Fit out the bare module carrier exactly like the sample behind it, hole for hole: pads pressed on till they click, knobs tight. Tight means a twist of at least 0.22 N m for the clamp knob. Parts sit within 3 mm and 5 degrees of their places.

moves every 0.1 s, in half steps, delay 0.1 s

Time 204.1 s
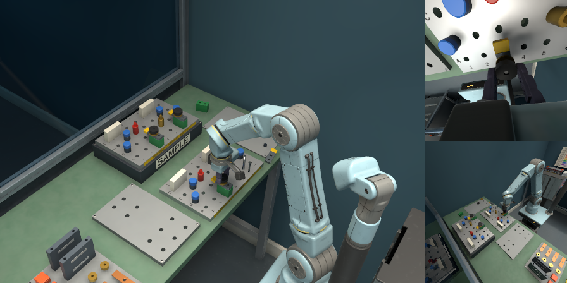C541 R516781525500600499575501567033e558681475

R495502517502610501500
R499500519503610499500
R503500519503614499500
R506500518503612499500
R508500516503612499500
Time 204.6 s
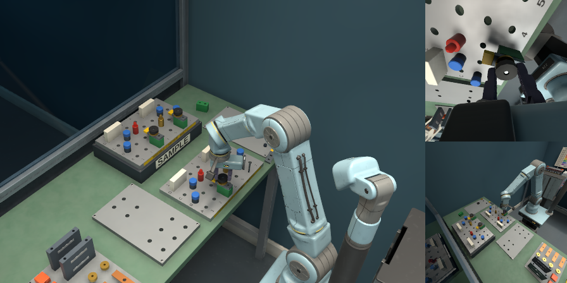C541 R516781529499600499591500458032e553683474

R512500514503612499500
R515500511503614499500
R517500507501610498500
R518500503501610498500
R519500501503614499500
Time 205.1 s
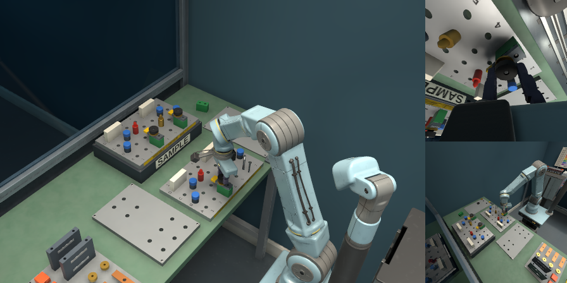C541 R519781531499600500507500400032e549683472

R519500497500612500500
R518500494500608500500e492500484
R515500491503610499500e491500481
R513500490501596498500
R508500492501556498500
